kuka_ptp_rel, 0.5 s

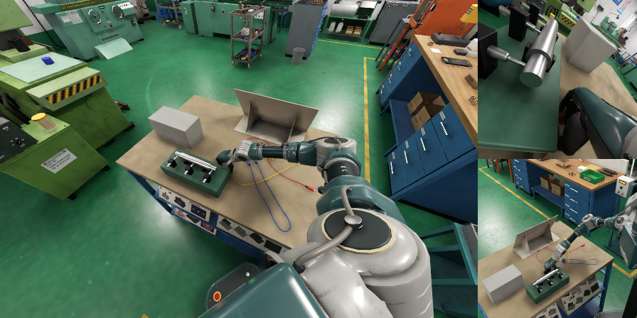R joints 48 53 -79 85 54 -29 26, 566 -213 -4, -3 9 -100, 95 32 0, 15, tips 17 26 106, 17 68 108, 6 43 74, -10 40 66, -22 39 60. Torso joints 823. Base. Head -30 52. Camera 119 -42 687, 53 -30 -79, -50 -87 0

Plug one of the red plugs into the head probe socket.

PTP_REL {A1 -0.14, A2 -0.05, A3 0.01, A4 -0.05, A5 -0.17, A6 0.10, A7 0.10}
GRIP(6.7)
SET_thumb({thumb_x -0.1, thumb_y 5.3, thumb_z -0.3})
SET_index({index_x 1.1, index_y -7.9, index_z -0.1})
